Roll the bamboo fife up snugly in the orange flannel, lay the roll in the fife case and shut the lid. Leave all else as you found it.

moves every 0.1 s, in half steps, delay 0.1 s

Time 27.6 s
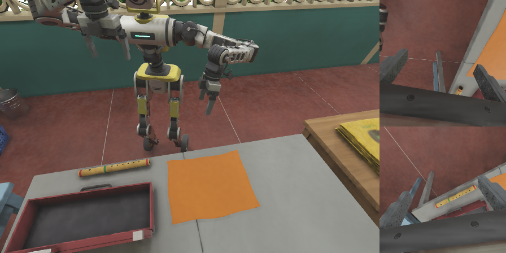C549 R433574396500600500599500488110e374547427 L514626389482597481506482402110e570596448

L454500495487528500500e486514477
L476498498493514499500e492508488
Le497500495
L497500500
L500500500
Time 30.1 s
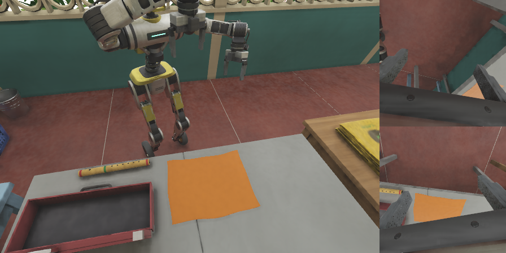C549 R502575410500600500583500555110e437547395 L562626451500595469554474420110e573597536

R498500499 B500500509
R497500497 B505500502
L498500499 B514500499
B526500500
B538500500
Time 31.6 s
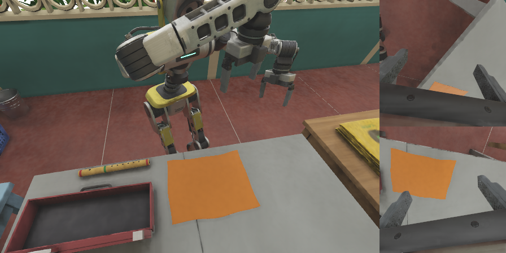C549 R541575354500600500582500557110e476547339 L600626397500595469555474421110e610598481

B524500500
B513500500
B503500496
B499500485
B499500469
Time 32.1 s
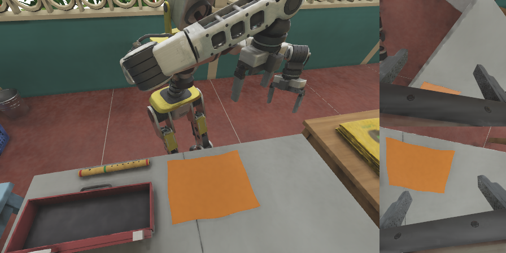C549 R543575348500600500584500555110e478547334 L603626390500595469554474420110e615598473

L500500497500502500500 B500500454
B501500443
L498500499 B501500436
R497500500 L498500499 B501500433
B500500434
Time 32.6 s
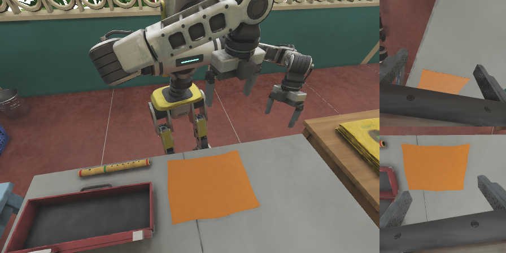C549 R523575339500600500594500535110e456547339 L590626365493595470534474410110e620598445

B500500439
B500500448
B500500460
R503500500 L502500501 B500500475
hold
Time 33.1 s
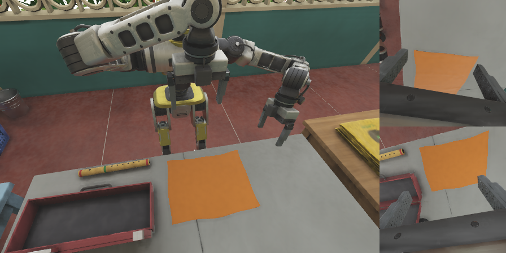C549 R505575335500600500598500518110e439547347 L576626349488595472518474405110e620598422

R504500501 L503500503
hold
hold
hold
R484514500500510500497e477496502 L485532511517498493460
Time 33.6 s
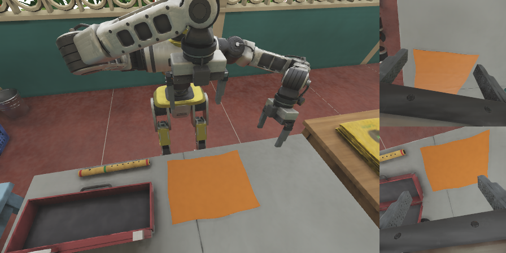C549 R506575335500600500598500518110e440547347 L577626349487595472518474405110e620598422

R464530498500520500490e451492505 L471566525533498486460
R440546496500532500500e427490511 L462576528538498483460
R426558497500540500494e414504510 L466570527536496483460e476526442
R422562499500544500500e413520509 L480542517522498490468e488506465
R422564499501546498493e417528510
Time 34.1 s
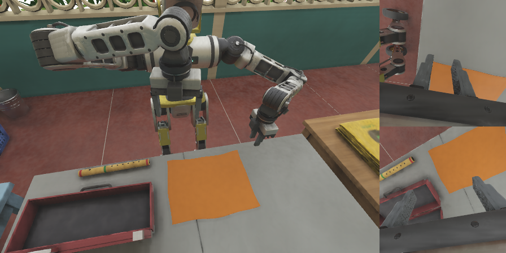C549 R489588334500600499599500486094e420548349 L569643355500600500518500402026e615605408

R422564499500544500500e419530514
R420564497502544501494e423532518
R419562499502544501500
R421562500500544500494
R423564500500544500500
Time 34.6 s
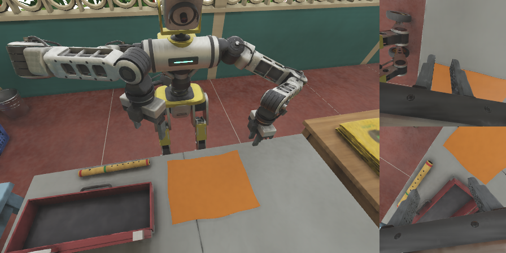C549 R467606334500600500584500446075e398557355 L569643356500600500518500402026e615605408

R422564499500544500493
R422564499502544501500
R423562497502544501494
R422562496500544500500e447534549
R422562496499544502493
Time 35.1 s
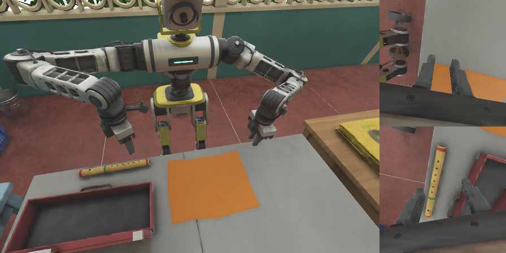C549 R445624333500600500554500416062e381569367 L569643356500600500518500402026e615605408

R422562499499544502500
R425560498500542500497
R439548497500534500500
R456536499500524500500
R477518499500514500500
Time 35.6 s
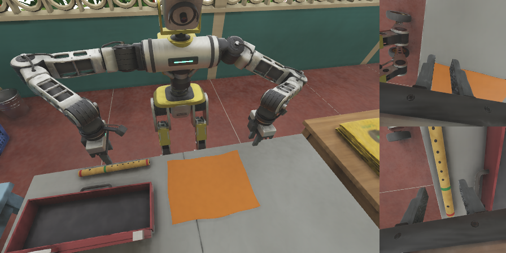C549 R428638333501600500522500402052e372577379 L569643356500600500518500402026e615605408

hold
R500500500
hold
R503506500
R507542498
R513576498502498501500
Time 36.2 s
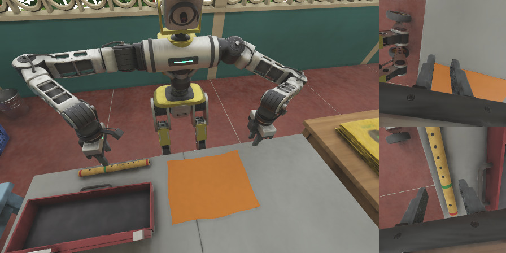C549 R427640333501600500519500402052e372578378 L569643356500600500518500402026e615605408

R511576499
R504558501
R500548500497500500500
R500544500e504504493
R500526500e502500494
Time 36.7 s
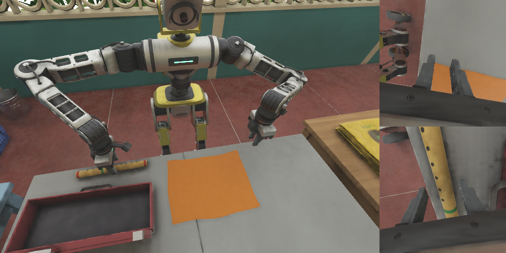C549 R429659333500600500520500402052e375581374 L569643356500600500518500402026e615605408

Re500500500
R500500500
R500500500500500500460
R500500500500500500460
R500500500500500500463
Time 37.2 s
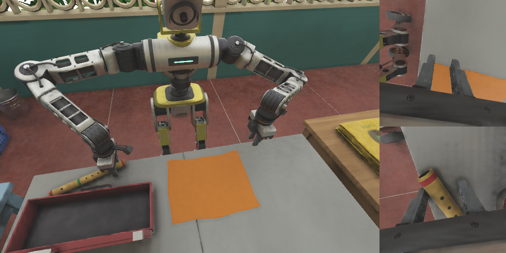C549 R429661332500600500520500402027e375581374 L569643356500600500518500402026e615605408

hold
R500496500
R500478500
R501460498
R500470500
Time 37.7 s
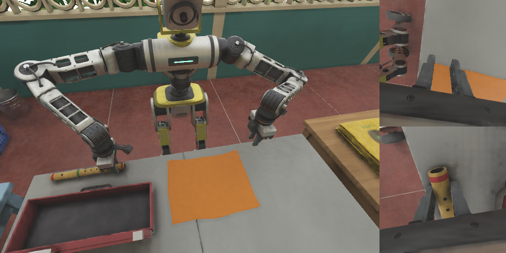C549 R429657332500600500520500402025e374580375 L569643355500600500518500402026e615605408

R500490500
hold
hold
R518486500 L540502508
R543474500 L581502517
